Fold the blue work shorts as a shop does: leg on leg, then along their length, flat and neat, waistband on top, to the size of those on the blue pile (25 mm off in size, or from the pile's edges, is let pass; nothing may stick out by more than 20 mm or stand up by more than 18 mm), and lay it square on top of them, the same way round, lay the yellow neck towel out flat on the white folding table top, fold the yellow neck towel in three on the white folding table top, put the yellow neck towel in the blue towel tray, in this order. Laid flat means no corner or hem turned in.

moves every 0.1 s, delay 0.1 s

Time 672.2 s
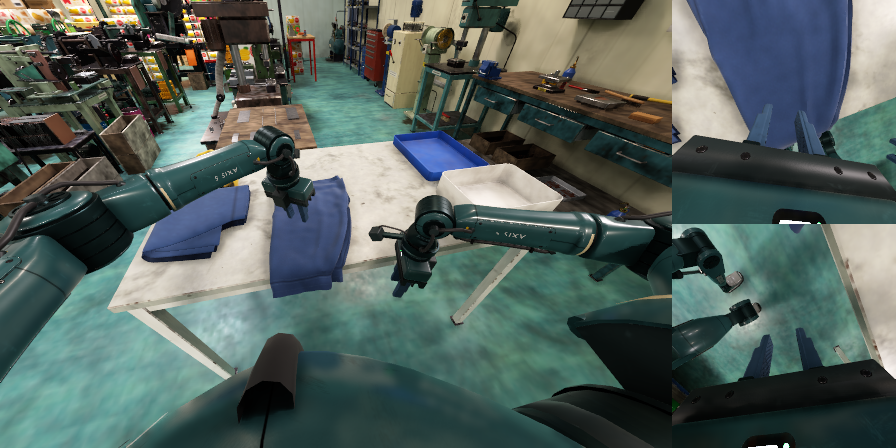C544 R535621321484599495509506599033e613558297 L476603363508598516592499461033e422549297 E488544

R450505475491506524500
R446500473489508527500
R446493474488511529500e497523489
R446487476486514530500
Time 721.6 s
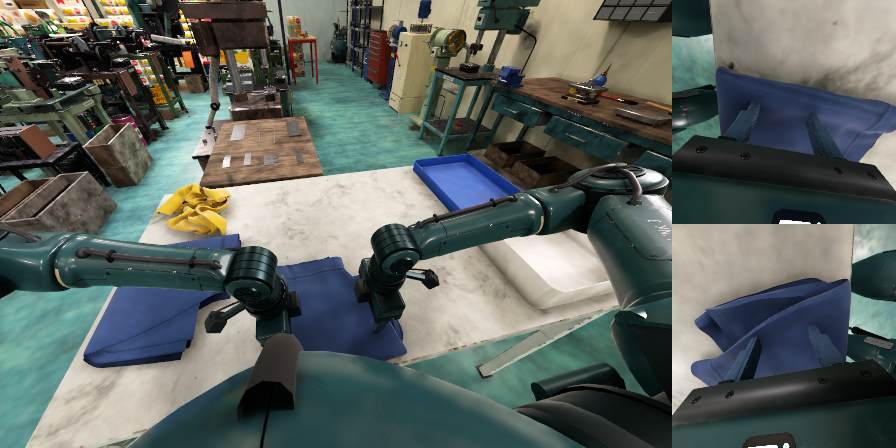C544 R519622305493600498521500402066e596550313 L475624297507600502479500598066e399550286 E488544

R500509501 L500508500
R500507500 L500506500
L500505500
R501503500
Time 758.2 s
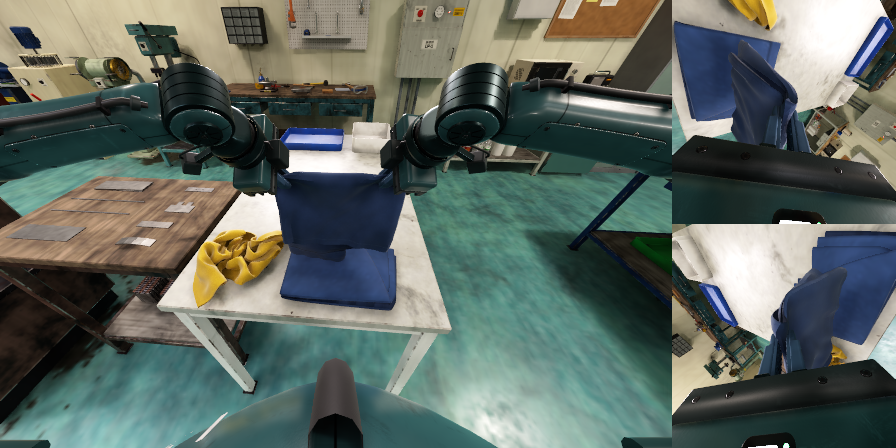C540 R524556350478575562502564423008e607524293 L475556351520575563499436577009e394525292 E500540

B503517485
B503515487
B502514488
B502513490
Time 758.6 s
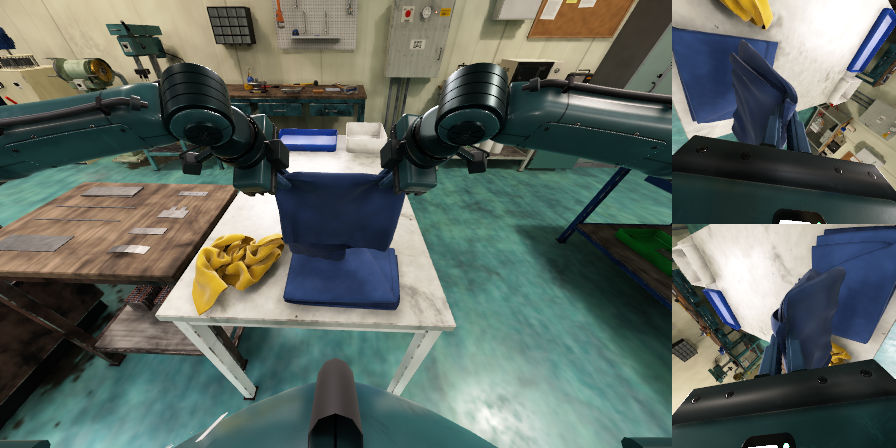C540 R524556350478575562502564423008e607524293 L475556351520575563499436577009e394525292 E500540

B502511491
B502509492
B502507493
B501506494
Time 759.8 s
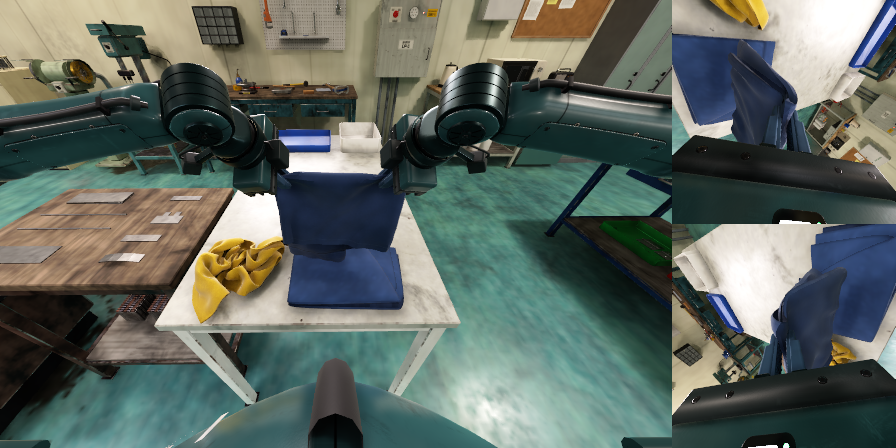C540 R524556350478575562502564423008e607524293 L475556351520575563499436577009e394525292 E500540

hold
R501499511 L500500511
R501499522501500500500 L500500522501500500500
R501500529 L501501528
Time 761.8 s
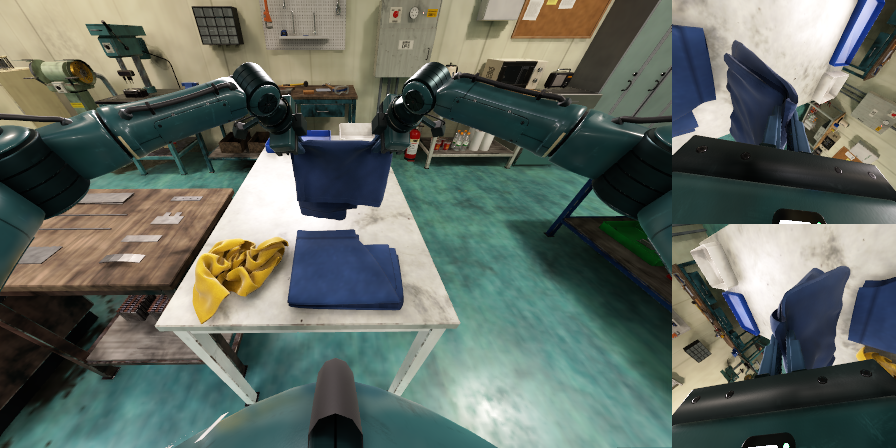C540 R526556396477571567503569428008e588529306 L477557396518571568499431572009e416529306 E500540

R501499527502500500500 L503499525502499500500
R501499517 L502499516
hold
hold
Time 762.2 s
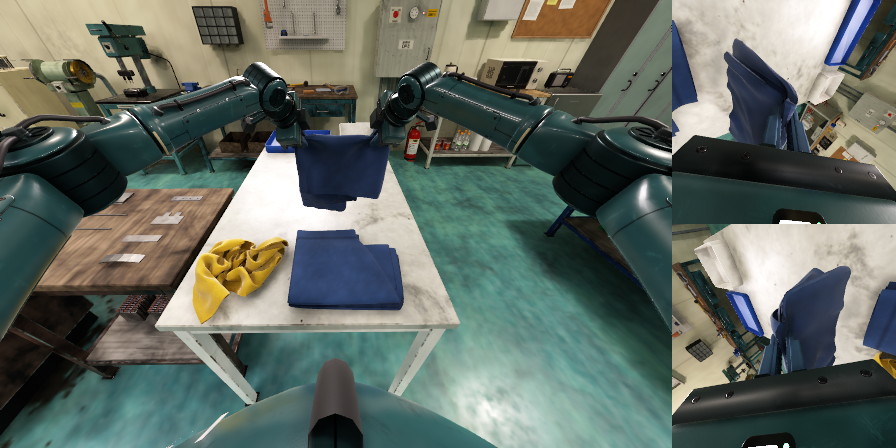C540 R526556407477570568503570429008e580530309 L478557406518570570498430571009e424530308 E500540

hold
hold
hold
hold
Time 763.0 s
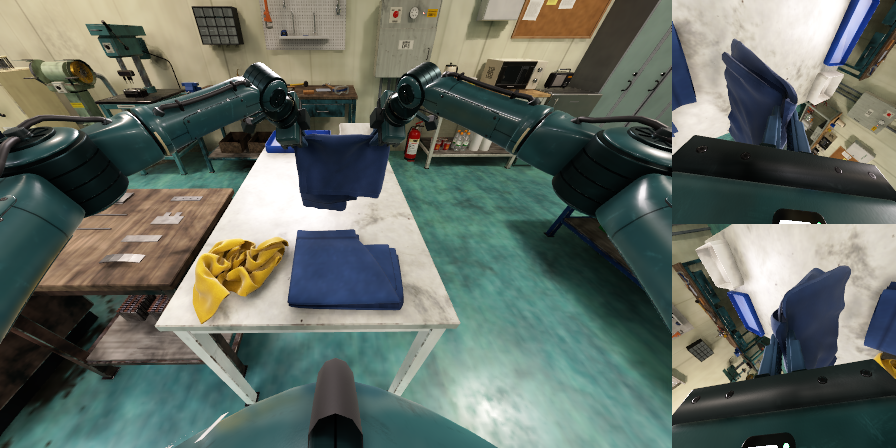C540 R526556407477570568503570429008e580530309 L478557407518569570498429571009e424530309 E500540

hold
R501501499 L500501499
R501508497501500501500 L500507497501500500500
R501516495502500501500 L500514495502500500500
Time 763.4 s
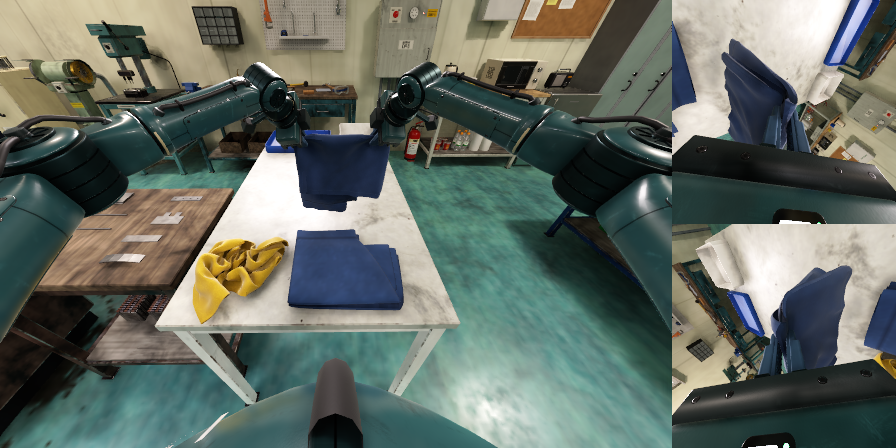C540 R526556407477570568503570429008e580530309 L478557407518569570498429571009e423531309 E500540

R501520492502500500500 L500519492503500500500e487506497
R501520490503499500500 L500519490503500500500
R501516487503500500500e516504494 L500515487503500500500
R501513484503500500500 L501512485503501500500
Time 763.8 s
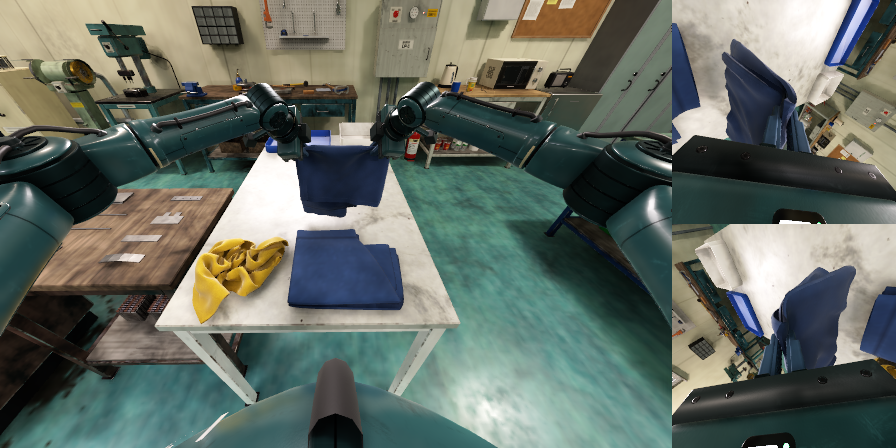C540 R526563404476567570503573431008e586534307 L478563404518567572498427568009e419533307 E500540

R500509481503500500500 L500510482503500500500
R500509479503500500500 L500509479503500500500
R501508478503500501500 L501508477503500501500
R501508477503500501500 L500509477503500501500e485501493
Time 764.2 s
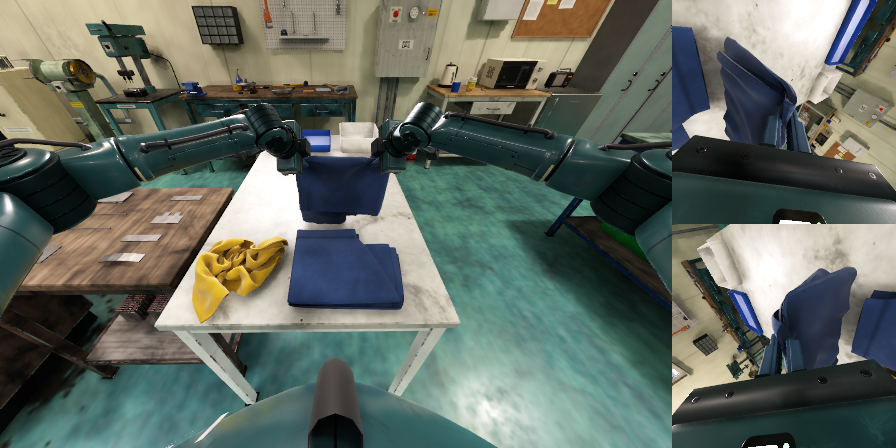C540 R526567398476565573503575434008e593535304 L478567398518564575498424565009e412535305 E500540

R501508477503500500500 L500510477503500500500
R501508479503500500500 L501509478503500500500
R501510480503500500500 L501510480503500500500
R501511481503500500500 L501510482503500500500
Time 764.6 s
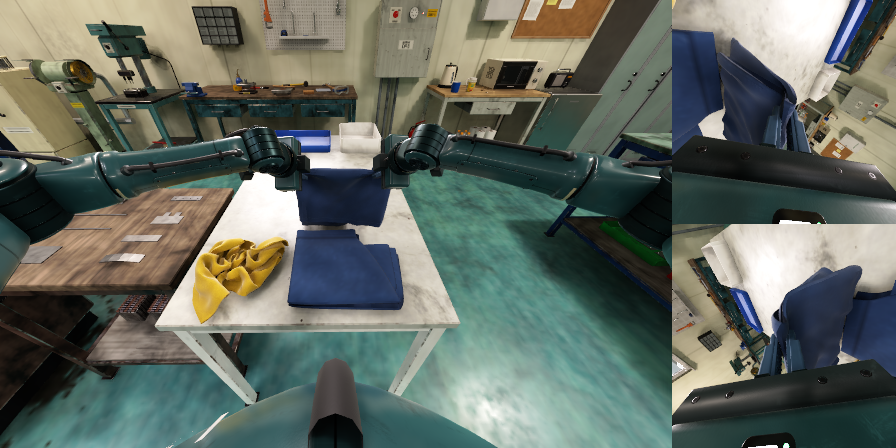C540 R527572388476561576502578438008e600537301 L479572387517560578498421562009e407537302 E500540

R501511482503500500500 L501511482503500500500
R500512482503500500500 L501512482
R500512483503500500500 L501513482503500501500
R500513483503500500500 L501512483503500501500
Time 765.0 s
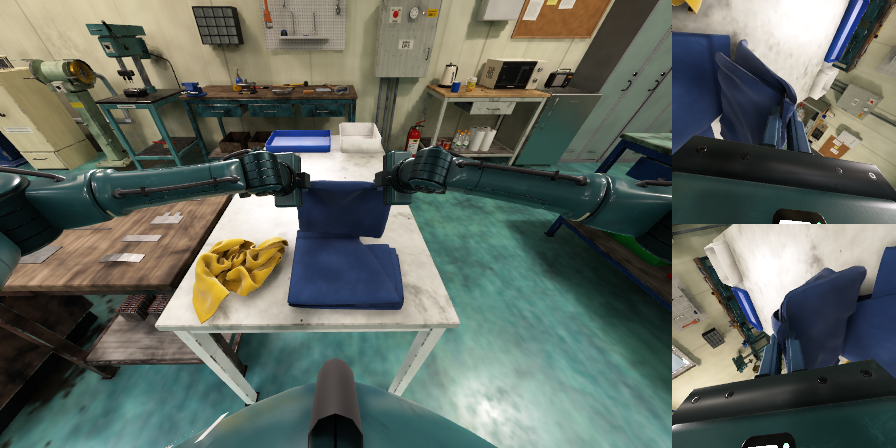C540 R527576381476558578502580441008e604541297 L479576380518558580498419559009e403540300 E500540

R501512483503500500500 L501512483503500500500
R500513483503500500500e507507494 L501512483503500500500
R501513483503500500500 L501513482503500500500
R500514483503500500500 L500513483503500500500
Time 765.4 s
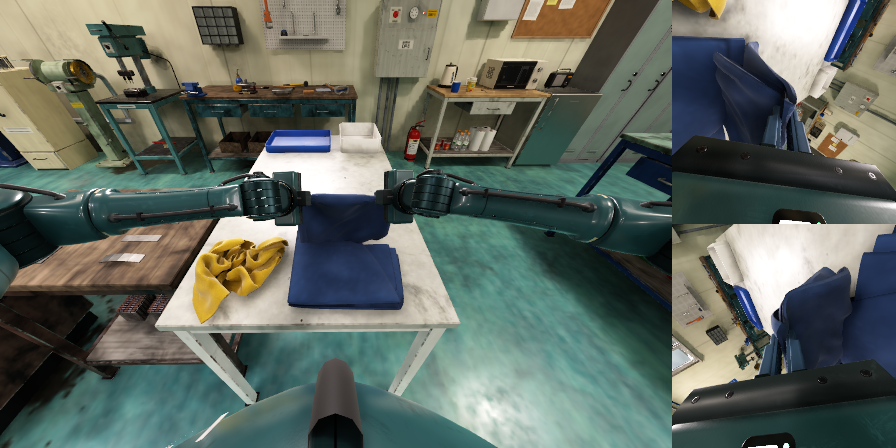C540 R527582373476554581502583445008e607545295 L480582372517554582499417555009e401544299 E500540

R501514483503500500500 L500514483503500500500
R501514483503500501500 L500514483503500500500
R501514483503500501500 L500515483504500500500e497509497
R501514484504500500500 L500515484504500500500
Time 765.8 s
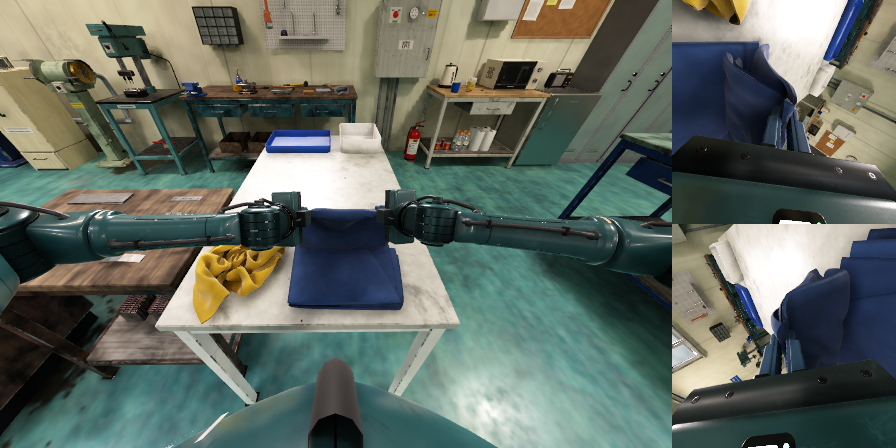C540 R528587367476551582503585448008e610550292 L480587366517551584499415552009e399549297 E500540

R501515484504500500500 L500514484504500501500
R501515483503500500500 L500515483503500501500
R501515483503500500500 L501516483503500500500
R501515483504500500500e503510494 L501516484503500500500
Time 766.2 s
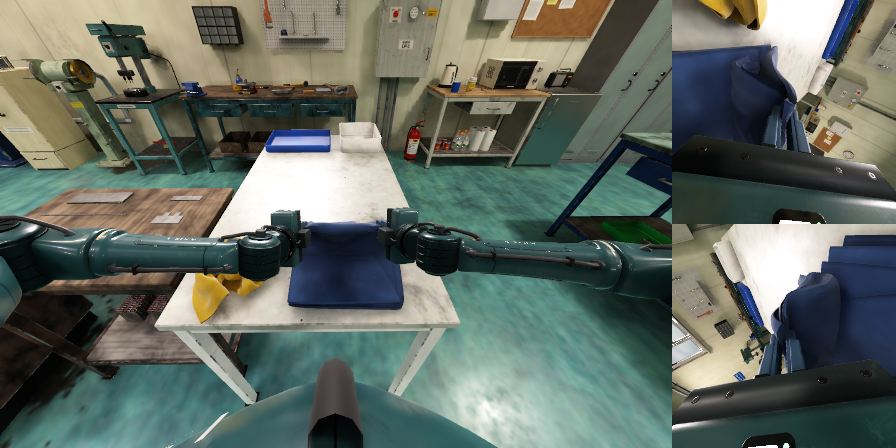C540 R528593360475547585502588452008e612555289 L480592359517546587499412547009e398553296 E500540

R501515484504500500500 L501515484504500500500
R501514484504500500500 L500514484504500500500
R500514485503500500500 L500514484504500500500
R500514485504500500500 L500514485504500500500
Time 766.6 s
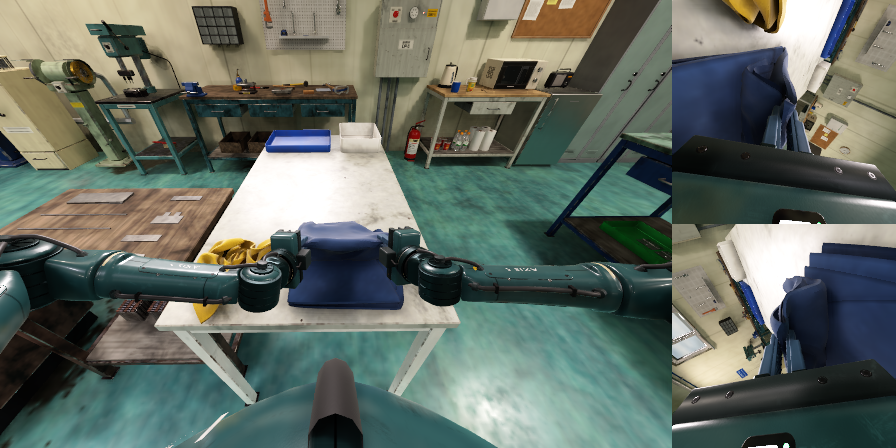C540 R529599353476543587502590456008e613560287 L480599352517542589499410543009e398559294 E500540

R501513486504501500500 L501513485503500500500
R501513486504500500500 L501513485503500500500
R501513486504500500500 L501513486504500500500
R501514485504500500500 L501513487504500500500e504511499
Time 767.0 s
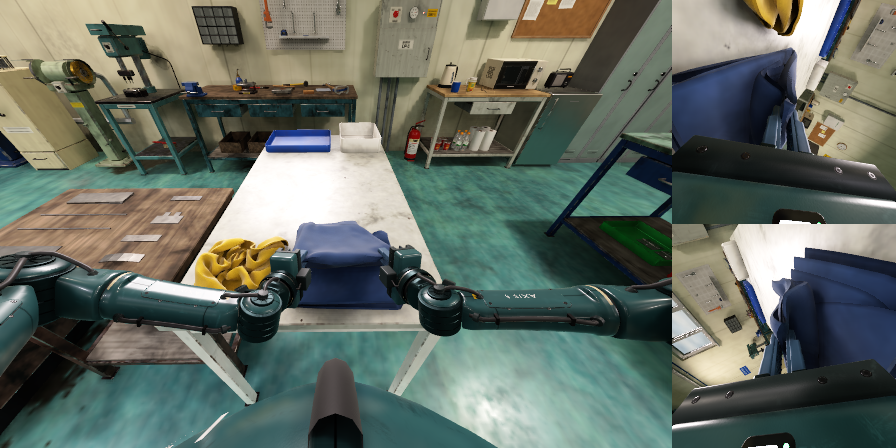C540 R529605346476538589502592462008e614565284 L480605345517537591499408538009e399565293 E500540

R501514485503500501500 L500513487504500501500
R502513487504500500500 L500513487504500500500
R501513487505500500500 L500513487505500500500
R501513488505500500500 L500512487505500500500
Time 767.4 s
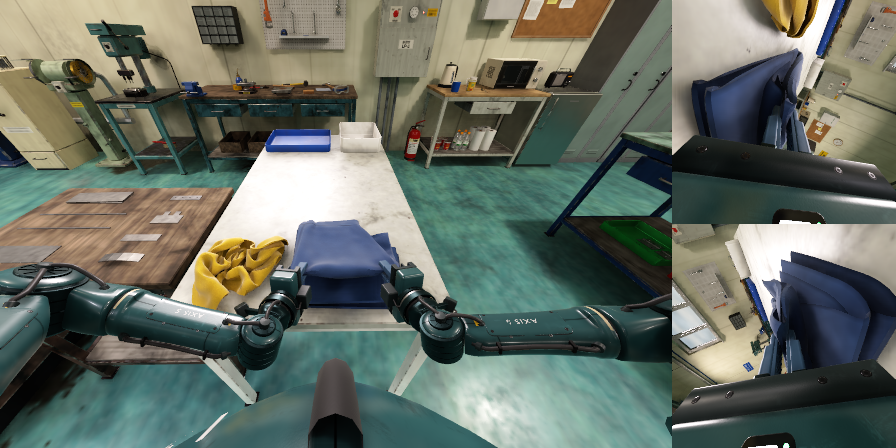C540 R529610340475533591501594467008e614570281 L481610339517532593499406533009e400570292 E500540

R501511489506500500500e497509496 L500511488506500501500
R500509491506500500500 L500509490506500501500
R500505494 L499506494
L500502498
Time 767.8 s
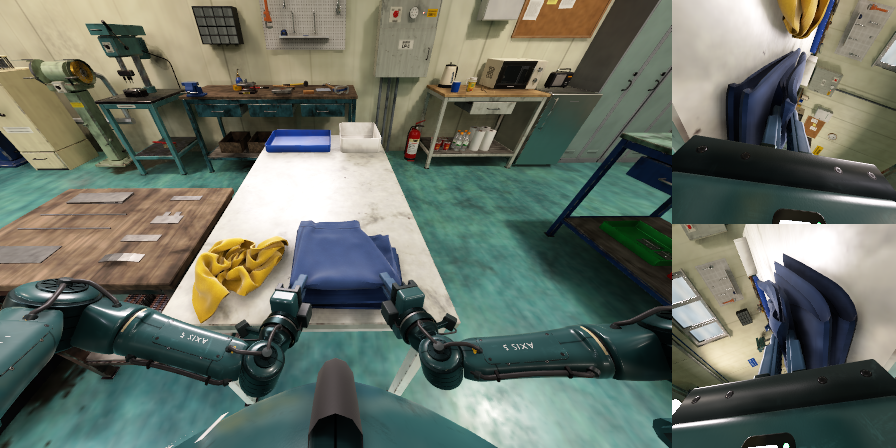C540 R529615336475525594502597474008e613575279 L481615335517525595500403525009e402575290 E500540

hold
R500500500
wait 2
R500501497502500500500 L500501497503500500500
R499502494504500500500 L499503494504500500500
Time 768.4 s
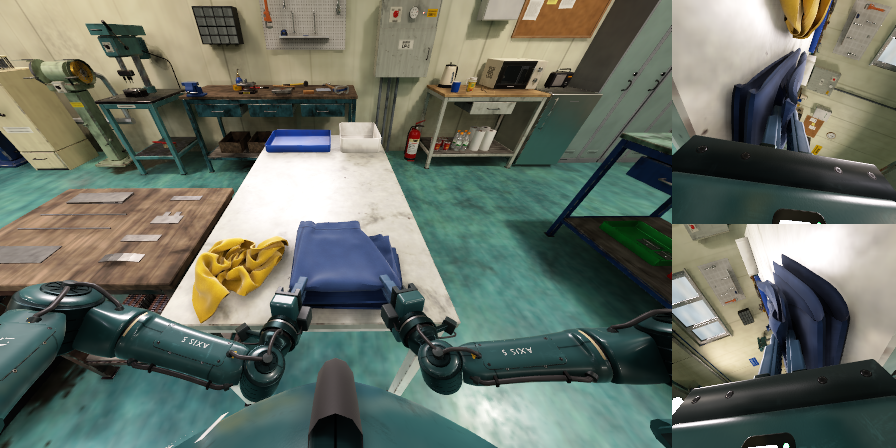C540 R529616335476525594501597475008e613575278 L481615334517524596500403524009e402576290 E500540

R499504492505500500500 L499504492505500500500
R500503492505500501500 L500504493505500500500
R500503493505500501500 L500504493505500500500
R500502493505500500500 L500503494505500500500
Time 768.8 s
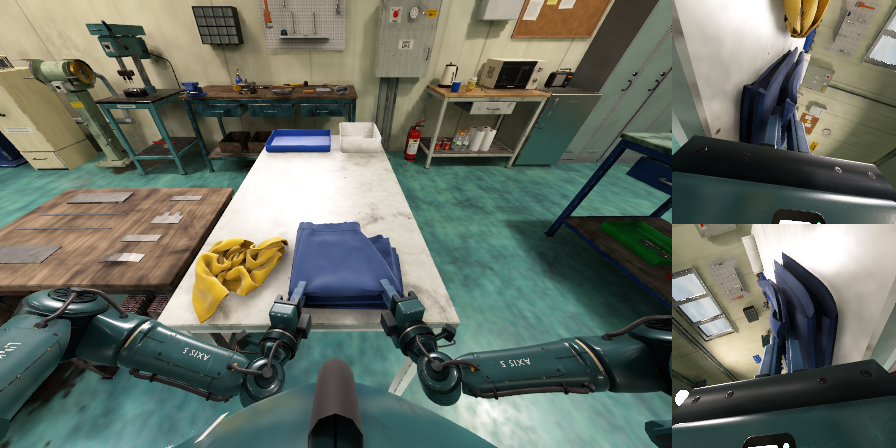C540 R529617332475519595501598481008e612578277 L481617332517518597500402518009e403579288 E500540

R500502494506500500500 L501503494505500500500
R500502496505500500500 L501502495505500500500
hold
R500500499501500500500
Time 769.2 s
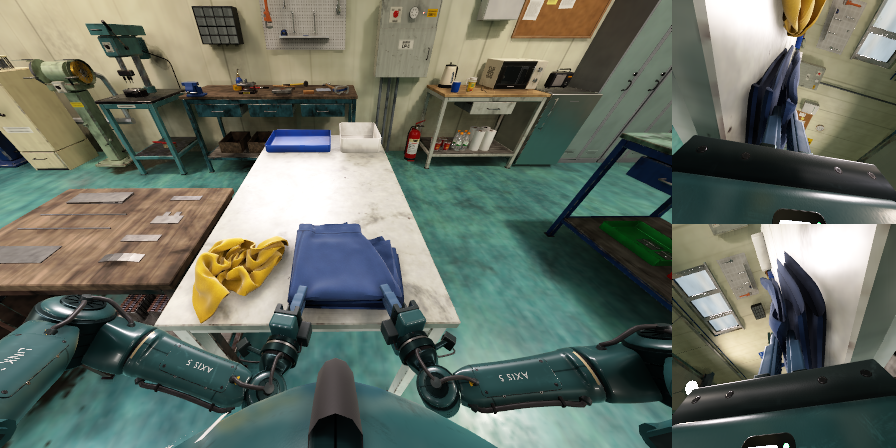C540 R529618330475512596501599487008e611581276 L481618330517511598500401511009e404582287 E500540

hold
hold
R500499498 L499500497
R500499497 L499499496
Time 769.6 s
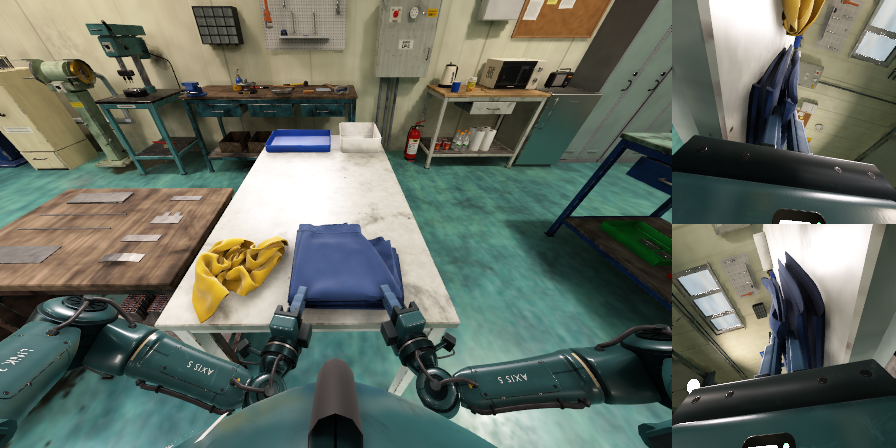C540 R529618330475511596501599489008e611581276 L481618329517510598500400510009e404582287 E500540

R500499496 L499499495
R500498495 L499499496e501499502
hold
L500499499
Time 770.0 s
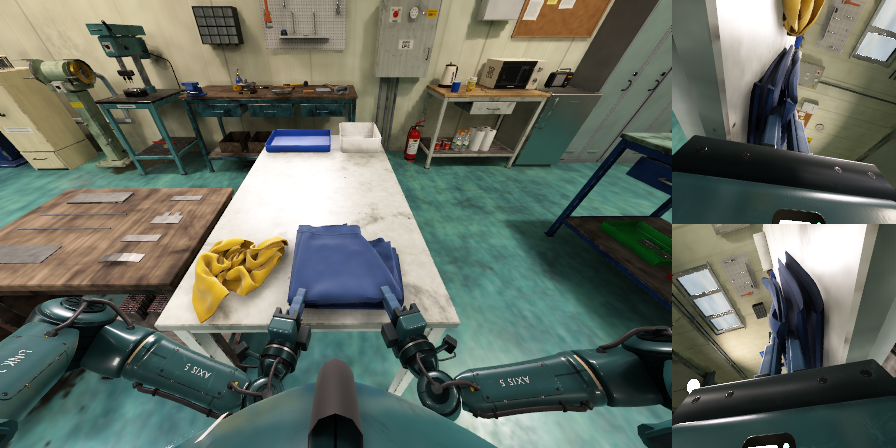C540 R529618328475511596501599489008e611581275 L480617328517510598500401510009e404582287 E500540

R500500500
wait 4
L500500499
hold
hold
hold
R500499500500500500509 L499499499500500500508
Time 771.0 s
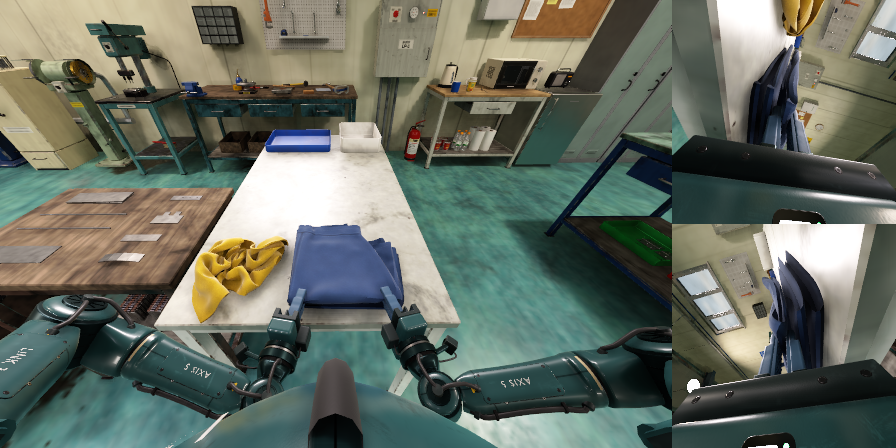C540 R529618328475511596501599489008e611581275 L480617327517510598500401510009e404582287 E500540

R500498501500500500514 L499498499500500500514
R500497501500500500505 L500497500500500500504
R500496500500500500503 L500499500500500500504
L500499500
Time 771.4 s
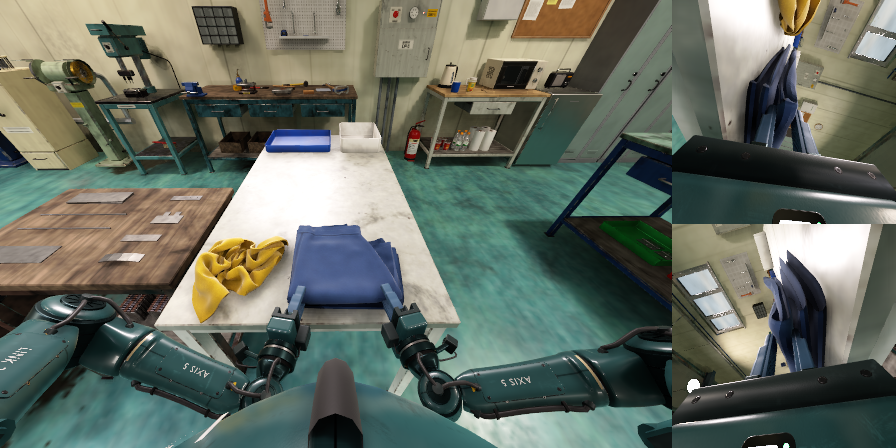C540 R529617328475511596501599489022e611581275 L480616328517510598500401510020e404581288 E500540

R500498499500500500505 L500498499500500500503
R501499496 L499499496
R501499493501500500500 L499500493
R503500489 L498500489501500500500
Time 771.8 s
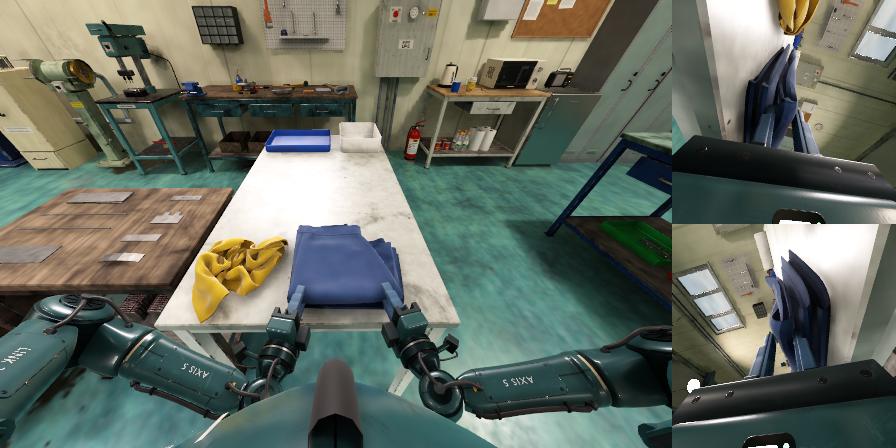C540 R529616328475511596501599489024e612580275 L480616327517510598500400510024e404581287 E500540

R504500486502500500503 L498501486502500500504
R504501484502500500500e502501495 L498501484e498509491
R504501484502500500500 L498500485502499500500e497511487
R503500485503500500500 L498500486503499500500
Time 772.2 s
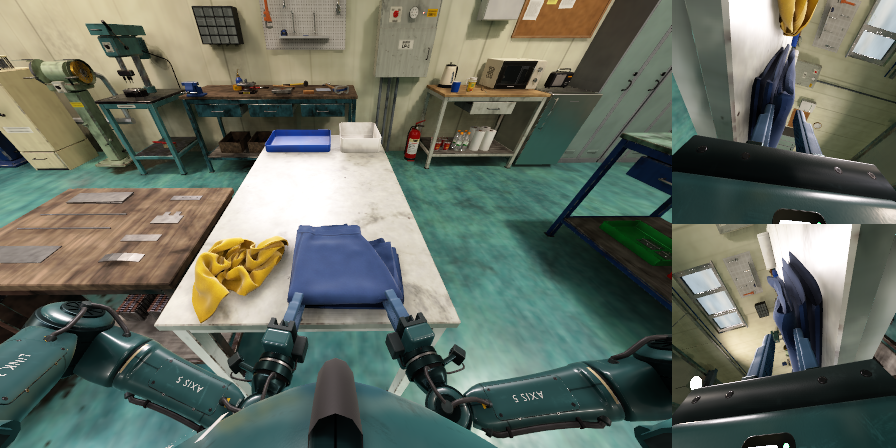C540 R531616322475509597501600491027e613581273 L480616322517508598500400508028e403584285 E500540

R503501485 L498501486503500500500e496511486
R503501487502500501500 L498500487
R503499489502500500504 L498499488501500500500e495508487
R502498490 L499498489502500500500
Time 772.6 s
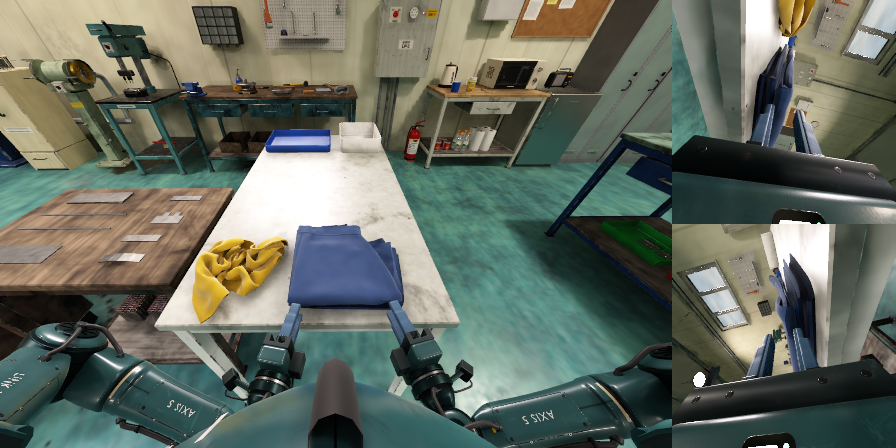C540 R532616316475506597500600494027e614582270 L479616316517505598500400505028e402588280 E500540

R501498491501500500497 L499498490
R501499494
L500499498
hold
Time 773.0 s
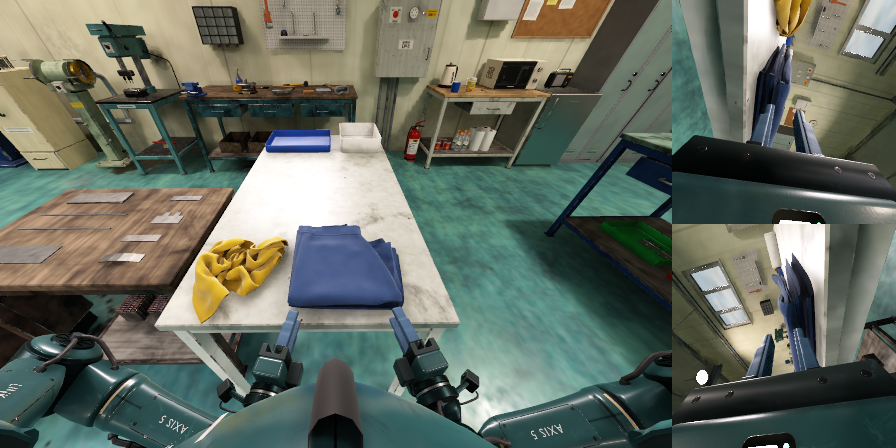C540 R533616313475504597500600496029e614583269 L478616312517504599500400504028e401590277 E500540

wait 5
R499501501
hold
hold
hold
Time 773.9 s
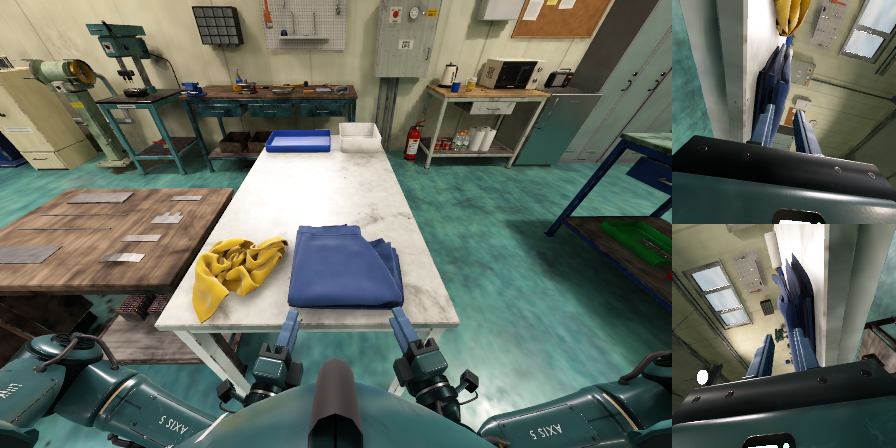C540 R532616313475504597500600496029e614583269 L478615312517503599500400503028e401590277 E500540

R501488502499501500500 L500489504499501500503
R502476505498502500503 L500477507498502500505
R501470509498502500500 L499471510498502500500
R500473512497502500497e504487508 L499472512497502500500e490482509
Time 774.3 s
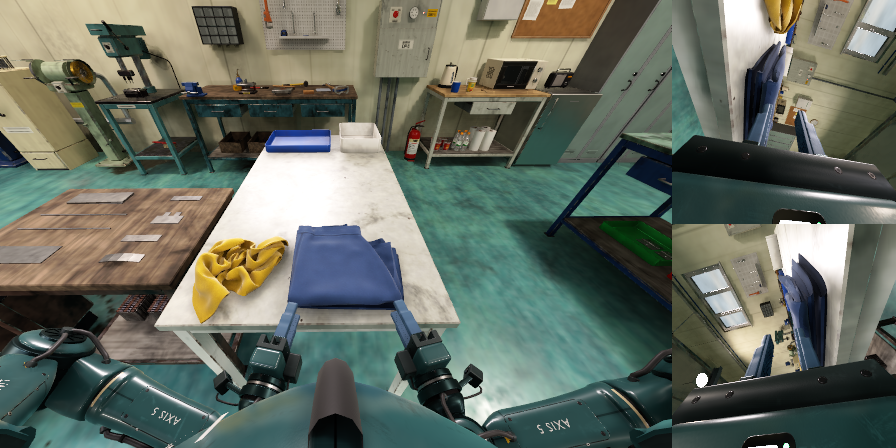C540 R533611314477505597500600494031e615581269 L478611313518505598500400505033e399588278 E500540

R500478517493501500500 L498477519493501500500
R499483522488501500500 L497482527488501500504
R499488529486500500506 L496487534486500500500
R499491534486500500500 L497489538486500500500e491470512
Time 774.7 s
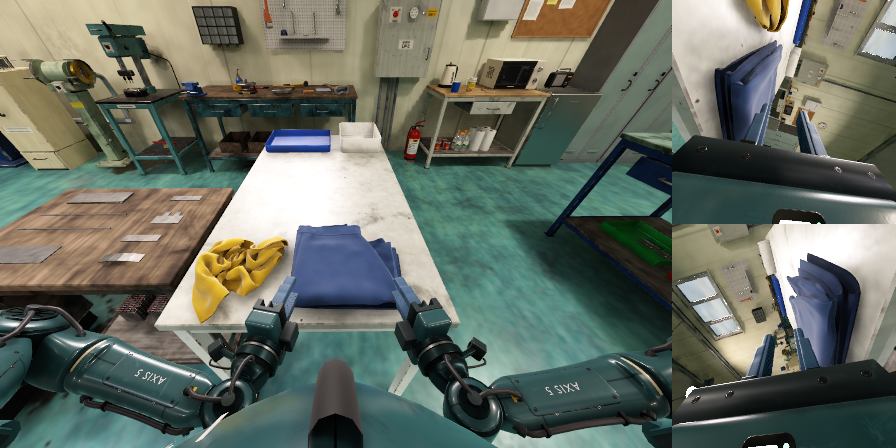C540 R533602321479515596500599484028e617575272 L478601321520515597501401515037e394579281 E500540

R500494534486500500500 L498491535485500500500
R499496531485500500500 L496491529485500500500
R500500526484500499500 L495492519486500500500
R500503521483500499500e497480514 L494493512487499501503
